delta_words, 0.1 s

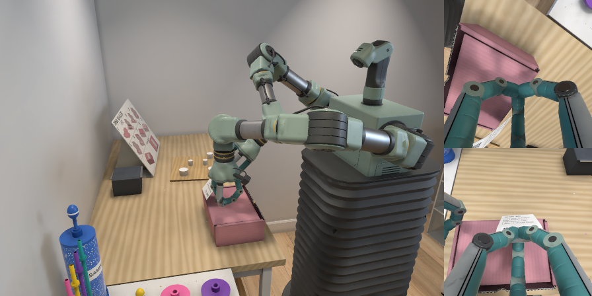R 2 493 1003, -71 69 -10, 19 34 92, 0, tips 0 -6 147, 6 3 146, -7 4 147. L 4 536 868, 1 100 0, -31 0 -95, 0, tips 0 7 132, 5 -2 133, -5 -3 133. Base. Camera 677, 0 38 93, 100 1 0

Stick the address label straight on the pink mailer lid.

R right 21 down 4 near 13 tipleft 4t500511494i487493492m515490490 L left 18 down 10 away 15 tipaway 0 open 19t500483485i476513474m524513474 B500500500
